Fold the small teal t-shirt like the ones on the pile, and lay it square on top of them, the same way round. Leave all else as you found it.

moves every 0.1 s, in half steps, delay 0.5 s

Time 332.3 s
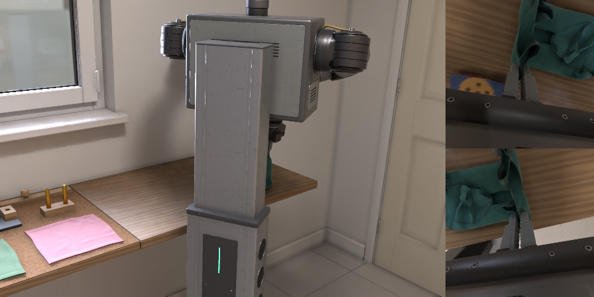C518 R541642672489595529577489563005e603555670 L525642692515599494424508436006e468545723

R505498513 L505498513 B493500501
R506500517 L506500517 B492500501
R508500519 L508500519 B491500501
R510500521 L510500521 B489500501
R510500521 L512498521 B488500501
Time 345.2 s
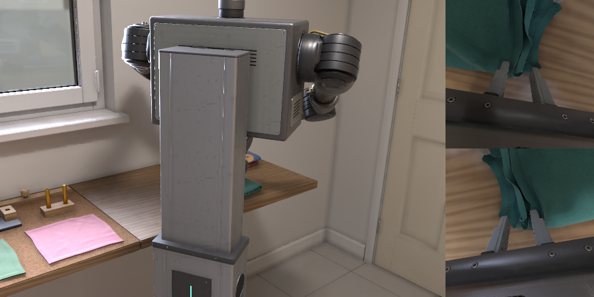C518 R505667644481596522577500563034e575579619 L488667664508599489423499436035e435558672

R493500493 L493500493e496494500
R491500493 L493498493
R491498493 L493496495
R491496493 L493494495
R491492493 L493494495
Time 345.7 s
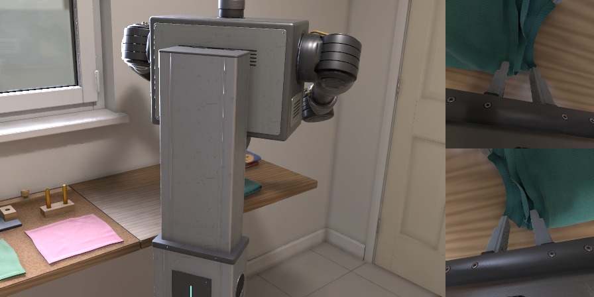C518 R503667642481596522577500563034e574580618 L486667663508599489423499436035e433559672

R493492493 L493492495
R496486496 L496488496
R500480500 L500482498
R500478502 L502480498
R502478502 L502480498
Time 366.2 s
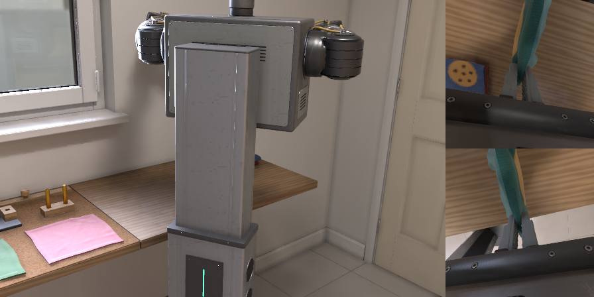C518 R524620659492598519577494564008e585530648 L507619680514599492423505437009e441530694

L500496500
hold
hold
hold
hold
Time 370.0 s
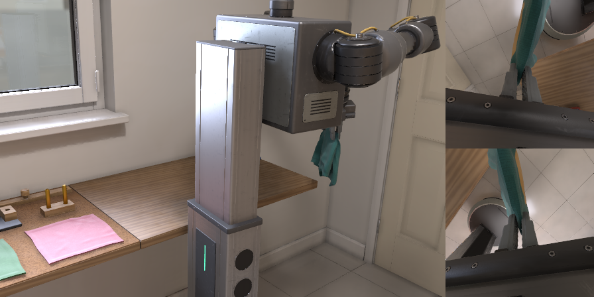C518 R601615646508598520599490507008e643524603 L599615674510598485401509493009e551527724

R500498498500500500500 B563500500
B559500500
R500500498 B553500500
B546500501
B538500501
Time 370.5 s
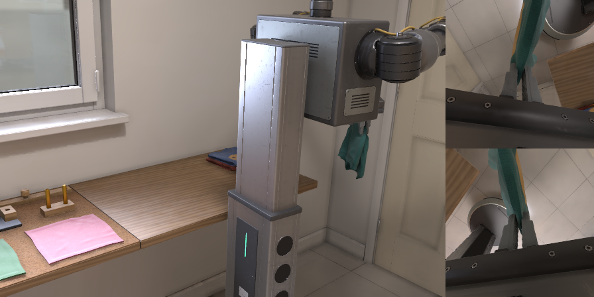C518 R631615667508598520599491508008e673524624 L629615694510598485401509493009e581527745

B529500500
B521500500
B511500500
B503500501
B500500506
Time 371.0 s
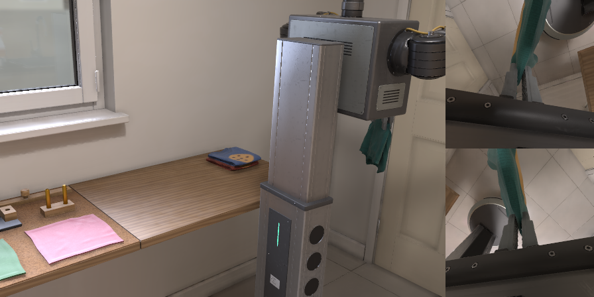C518 R657615685507598520599491508008e698524641 L654615712510598485401509492009e606527762

B499500513
B500500521
B500500528
B500500535
R498500500 L498500502 B500500541
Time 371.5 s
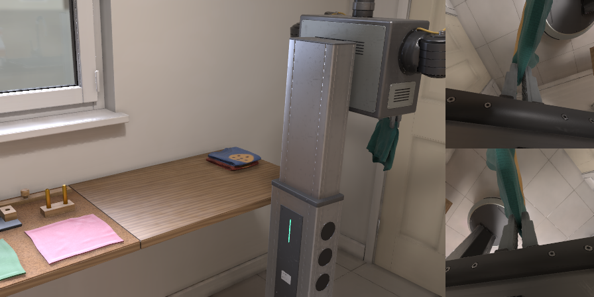C518 R664615690507598520599491508008e706524647 L662615717510598485401509492009e614527767

R496498498 B500500547
B500500553
B500500559
R498500502 L498500500 B500500564
B500500568
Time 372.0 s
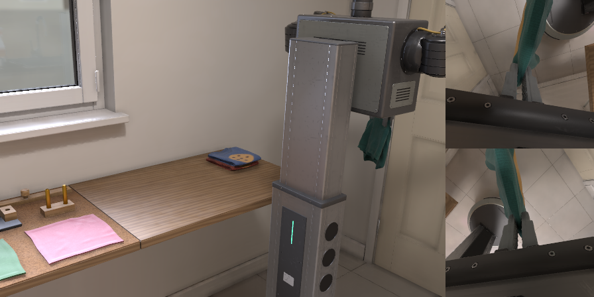C518 R658615696506598521598491517008e703524656 L653615722511598486402509484009e601527768

B500500572
L498498500 B500500576
R500498498500498500500 L498498500500498500500 B500500579
B500500581
R500500498 B500500583
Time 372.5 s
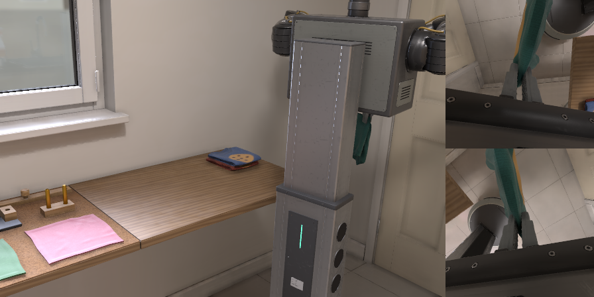C518 R640615707501598521593491536008e693524678 L631615732514598489407509464009e570527767

B500500584
R500500498 B500500585
B500500585
B500500584
B500500584
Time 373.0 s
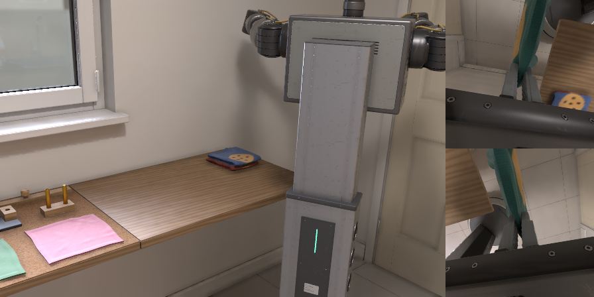C518 R613615717495598521578491562008e672524704 L596615738516598493421509439009e529527754

B500500582
B500500578
B500500576
B500500573
B500500568
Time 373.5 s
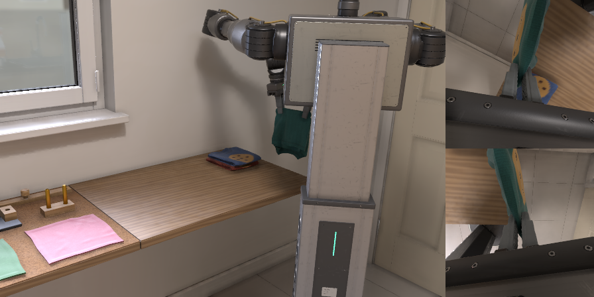C518 R581615718489598518555491583008e642524724 L559615733518598499445509417009e490527727

L502500500500500500507 B500500563
B500500559
B500500554
B500500548
B500500542
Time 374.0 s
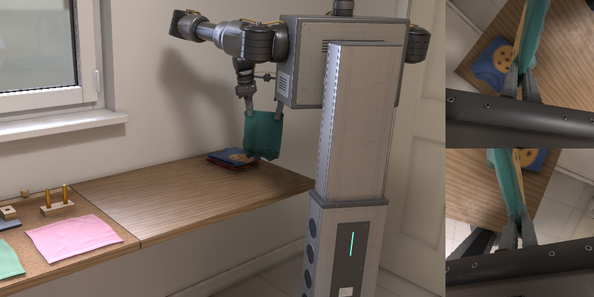C518 R553615710484598514529491595008e609524734 L527615718517598504471509405009e463527692

B500500535
R504500502 L502498502 B500500528
B500500521
B500500515
L502500502 B500500508
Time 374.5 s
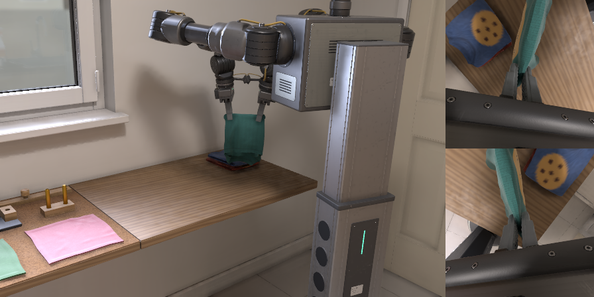C518 R534615700482598510508491599008e584524734 L507615702516598507492509401009e450527662

hold
hold
hold
hold
hold
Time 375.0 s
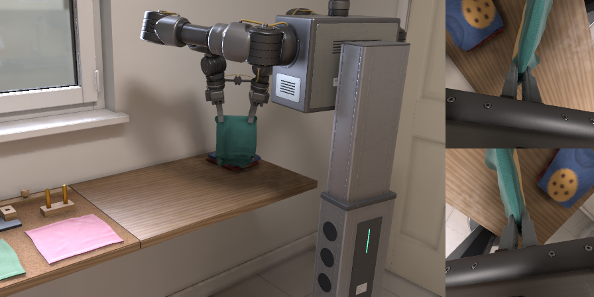C518 R527615693480598509498491600008e573524733 L500615693515598509502509400009e447527648

hold
R500498502 L500500502
R501498506 L500502504502498500500
R499500510502498500500 L499502506504496500500
R499500512504496500500 L497500508
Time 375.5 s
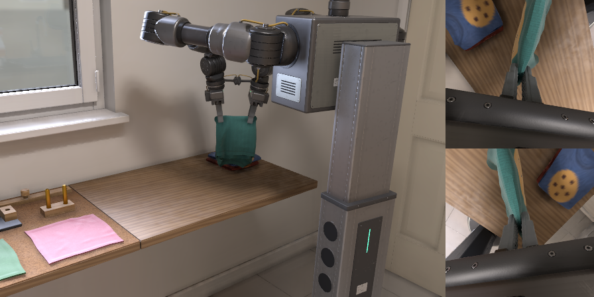C518 R527615693480598508497491600008e572524733 L500615693515598509502509400009e447527648

R498500514504494500500 L497500510504496500500
R496500519504494500500 L498500514504494500500
R495500525504494500500 L498500514504492502500
R495500527504494502500 L498500518504492502500
R495500529506492501500 L498500520506492501500
R495500531506490501500 L496500523506492499500
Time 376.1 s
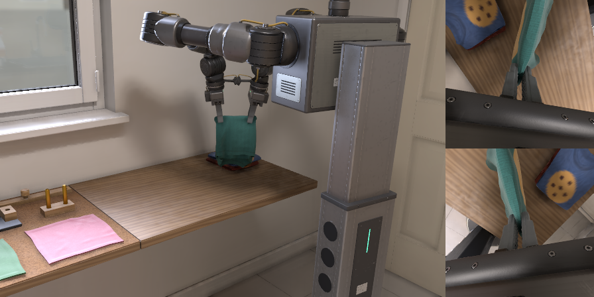C518 R527615695480598509496490599008e573524733 L499615694515598511504510401009e446528647

R496500535506490501500 L495500525508492501500
R496502537508490501500 L495502527508490501500
R496502539508490501500 L495502529508488501500
R494502539508488501500 L493500531508488501500
R495500543508488501500 L493498533508488501500
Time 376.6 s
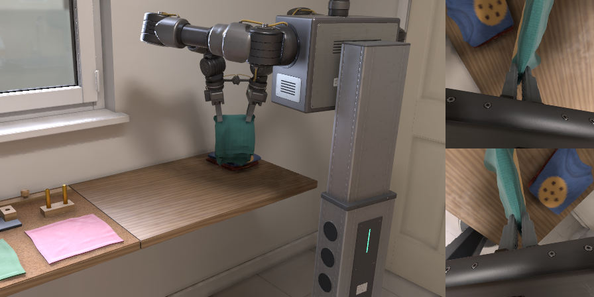C518 R525615701480597512491486599008e575524735 L499615698514598515510514401008e447528648

R493500543510488501500 L496498535510488503500
R493500547510488503500 L496498535510488503500
R493500549510486503500e518494514 L495500533510488503500
R493502551510486503500e520496516 L493500533508486503500
R491502549510486503500e520494514 L494500535510486503500
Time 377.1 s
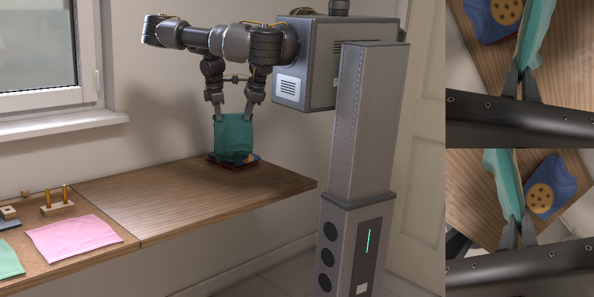C518 R524616710478596516482480596008e578524738 L497616705512597523518520404008e447530649

R491504547508486503500 L494500537510486503500
R491502549509486505500 L496502537510486503500
R491500549511486505500 L494502539511486505500
R493500551511486505500 L496502539511486505500e514502523
R491500551510486503500 L496502539509486505500e519498526
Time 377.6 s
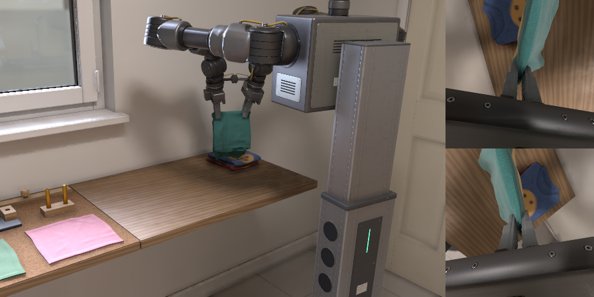C518 R522616722474594521472472592008e582523741 L496615713507595531527528408008e449531652

R493500551509486505500 L496500537509486505500
R493498547509486505500 L496502537509486505500
R491496545509488505500 L496498537511486505500
R489500543509488505500e515500510 L496502537509486505500
R489500543509488505500 L496502535509488505500
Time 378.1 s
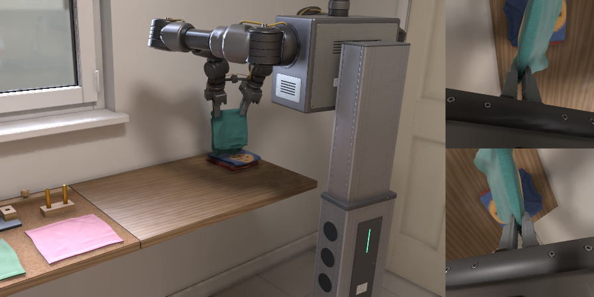C518 R520616734468591525463463585008e587523745 L495616723500592540537537415008e452533656

R490500541509488505500 L495502533509488505507
R492502541509488505500 L495502529509488505500
R494500539507488505500 L497500530507488505500
R492498537507490505500 L497502528506490503500
R491500531506490503500 L499502526506490503500
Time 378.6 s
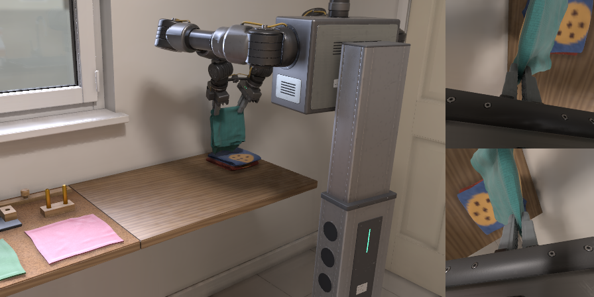C518 R517616746462588528455456578008e593524749 L493616732491588546545545423008e456534662

R491500529506490503500 L496500523506492503500
R491500527504492504500 L496498521505492506500
R493500525504492504500 L496498521504492504500
R495500525504494504500 L500500518504492504500
R496498523504494504500e508498503 L500500516504494504500
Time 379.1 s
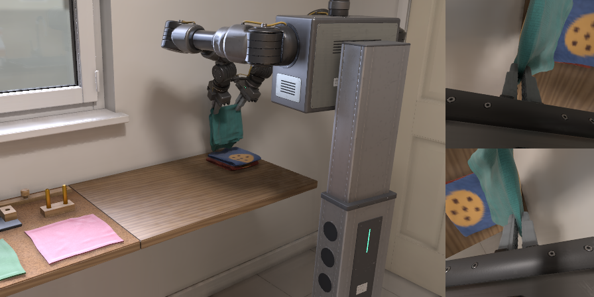C518 R515617756455585529450449570008e597526752 L493617740483585550550551430008e461535667

R498498518502494504500 L497500512
R498498514502496504500 L497500510502496502500
R499502510502498502500 L499498506
R499502506502498502500 L502498504
R500500504 L500498502500498502500
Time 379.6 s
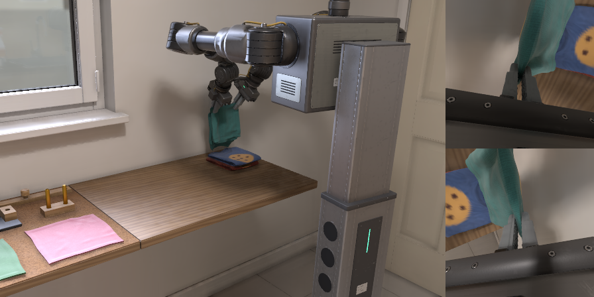C518 R513617763451582529446445564008e600528753 L492617746477582552554555436008e465537671

hold
L500500500
hold
hold
hold
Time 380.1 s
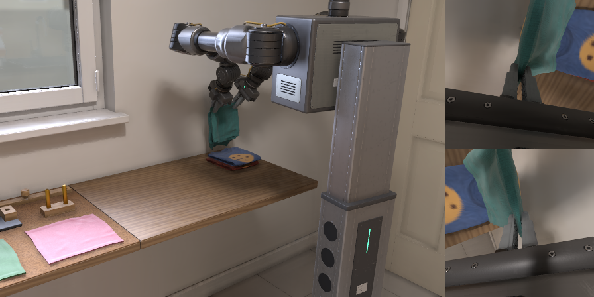C518 R512617766448580529446443561008e601528754 L492617748475581553554557438008e467537673

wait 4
R496498500502500500500 L500500502502500500500
R492496503504500502500 L500500504504500502500
R490496505504500504500 L498500504504500504500
R493498507504500504500 L497500506506500503500
R495500507504500504500 L497500508506500503500
R495502507507500505500 L497500508507500505500
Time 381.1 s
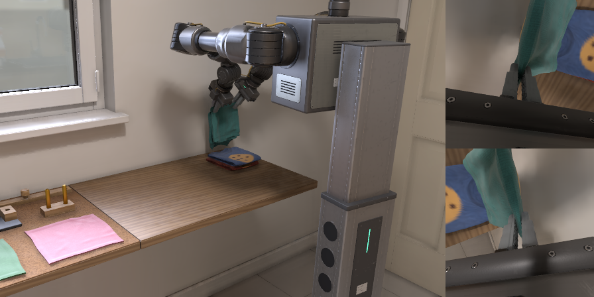C518 R512617766448580529446443561008e602528754 L492617748474581552554557439008e468537673

R495502507507500505500 L495500507505500506500
R495502507507500505500 L495500507507500505500
R495502507507500505500 L495500507507500505500
R495504507507500505500 L495504507507500505500
R495504507507498505500 L495506507507500505500
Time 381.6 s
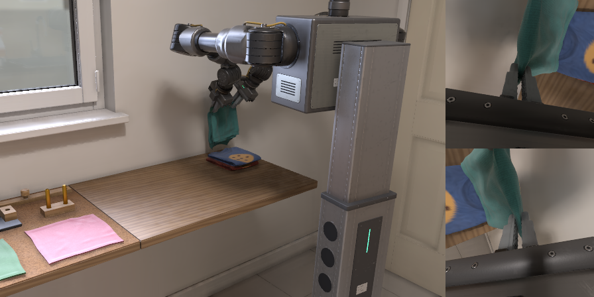C518 R511616768446578532447440559008e601529753 L491617750472578556553561441008e468538673

R497504506507500505500 L495506507507500505500
R496504504505500506500 L497506506505500506500e507500505
R496506502505500506500 L496506504505500506500
R496508502505500506500 L496506504504500504500
R498510502504500504500 L498508502504500504500
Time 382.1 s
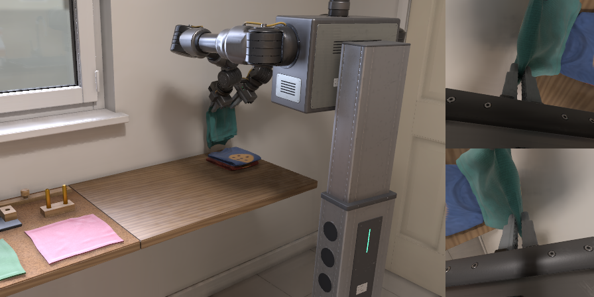C518 R509617769443574536450434556008e601531754 L490618752468574559550566444008e468539674

R498508502504500504500 L496508502504500504500
R498508502504500504500 L498510500504500504500
R500512502504500504500 L498512500504500504500
R498512502 L500514500
R498512500502498502500 L502514500502500502500
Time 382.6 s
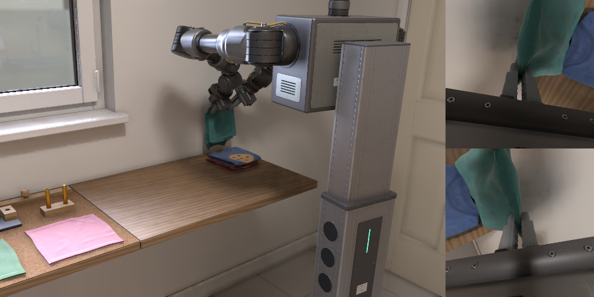C518 R508619770440570539453430553008e602534754 L489619753465570562547570447008e469541674

R498510498502498502500 L500514500502500502500
R500512498502500502500e508522503 L500512500502500502500
R502514500502500502500e510528503 L500512500502500502500
R502516500502500502500 L500512498
R500514500 L500514498
